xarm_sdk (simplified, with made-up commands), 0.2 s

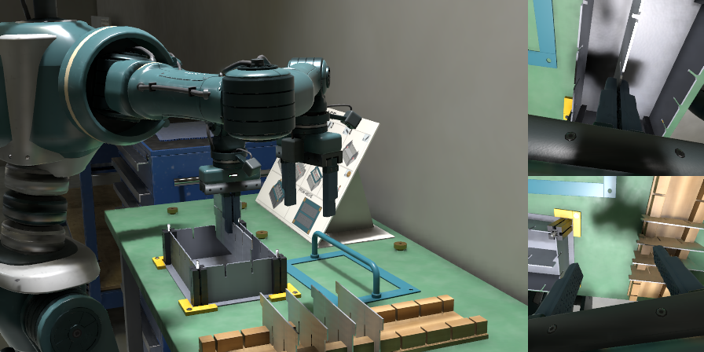R 303 -360 201, 0 0 -100, 2 -100 0, 84. L 320 -116 104, 0 0 -100, -94 34 0, 2. Base. Camera -496 -1247 529, 61 76 -23, 78 -63 -3
right.set_servo_cartesian([303.1, -359.9, 200.8, 179.9, -0.1, 0.9])
right.set_gripper_position(646)
left.set_servo_cartesian([319.7, -115.8, 103.8, -180.0, 0.0, -109.7])
left.set_gripper_position(13)
base.move(0.0, 0.0, 0.0)

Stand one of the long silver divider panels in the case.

right.set_servo_cartesian([303.0, -359.6, 201.1, 179.9, -0.2, 0.9])
left.set_servo_cartesian([319.7, -115.8, 83.8, -179.9, -0.1, -109.7])
left.set_gripper_position(0)
base.move(-0.1, 0.2, 0.0)
